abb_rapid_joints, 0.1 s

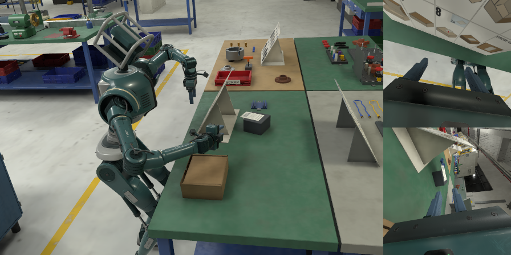R joints 49 61 -64 106 -33 28 8, 487 -113 172, 34 92 -18, 6 16 98, 26. L joints 114 77 -107 137 -82 90 -122, 304 280 173, 0 0 -100, -2 -100 0, 90. Torso joints 372. Base. Camera 609 -1627 986, -15 88 -46, 99 13 -8
T_ROB_R: MoveAbsJ [49.0,60.7,-64.4,106.0,-32.6,28.2,7.5], vmax, fine, tool0;
T_ROB_R: g_MoveTo 26.3;
T_ROB_L: MoveAbsJ [114.0,77.0,-107.4,137.0,-82.3,90.2,-121.6], vmax, fine, tool0;
T_ROB_L: g_MoveTo 89.7;
Set_torso [371.5];
Set_base [0.0,0.0,0.0];

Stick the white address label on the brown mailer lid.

Set_base [1.8,27.0,0.5];
